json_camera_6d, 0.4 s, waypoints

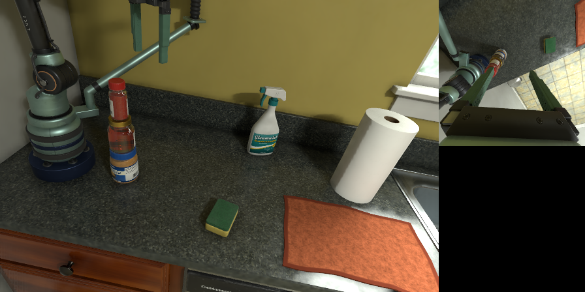R -156 -213 582, -14 81 57, 75 46 -47, 80. Camera 583, 13 -81 -57
{"arm": {"position": [-0.156, -0.213, 0.582], "rotation": [0.643, -0.367, 0.673, 0.753, 0.461, -0.468], "gripper": 0.080}}

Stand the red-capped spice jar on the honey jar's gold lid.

{"done": true}
